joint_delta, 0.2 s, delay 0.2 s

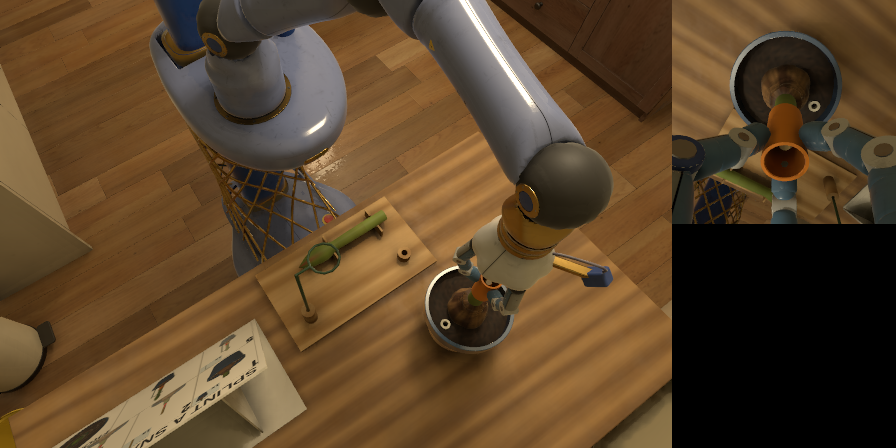R joints -29 53 -52 58 40 84 77, 645 63 255, 1 2 -100, 0 -100 -2, 23, tips 0 -19 146, 17 10 146, -17 10 146. Torso joints 582. Base. Camera 700 -198 843, -38 21 -90, 58 82 -5

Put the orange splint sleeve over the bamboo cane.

R497502502511501490497485t500516493i481488489m520488488
